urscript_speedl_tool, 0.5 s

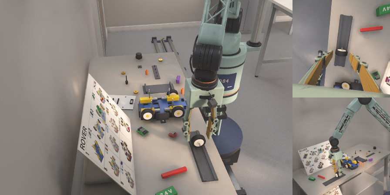R 189 731 772, 0 100 0, -99 0 -11, 75. Base. Camera 798, -2 58 81, 100 3 0

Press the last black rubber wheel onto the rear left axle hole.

speedl(in_tool([0.001, -0.001, 0.026, 0.00, 0.00, 0.00]), a=5)
rq_move(146)
set_base([0.000, 0.000, 0.000])
